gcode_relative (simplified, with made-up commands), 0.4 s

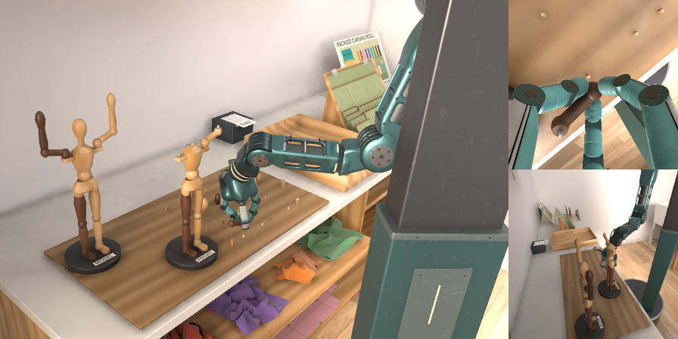R 178 363 66, 13 -17 -98, -41 -91 10, 13, tips 0 -15 152, 13 7 152, -13 8 152. Base. Camera -921 451 785, 88 -9 -46, -7 -100 6

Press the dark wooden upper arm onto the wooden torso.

G91 G1 X-40.8 Y6.0 Z95.1 A7.2 B-1.2 C1.4 S0.0
